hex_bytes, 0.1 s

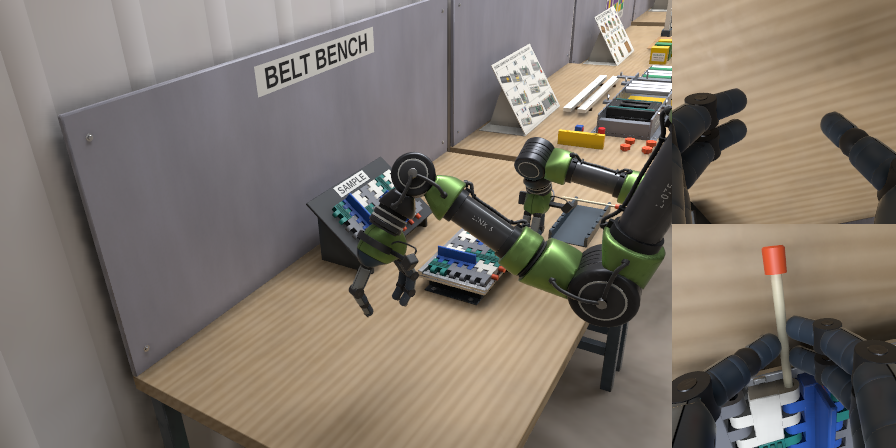R 421 761 1321, -13 97 -22, -56 -25 -79, 3, tips 0 -10 145, 12 10 147, -12 10 146. L 37 619 916, 0 100 1, -87 0 -50, 50, tips 0 34 146, 12 -33 147, -12 -33 147. Base. Camera 1641, -4 45 89, 100 8 0

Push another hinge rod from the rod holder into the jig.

81880A800800800800EFD8007E98058008148058008158038008008008008008009A5800800800800800800800800800800800800
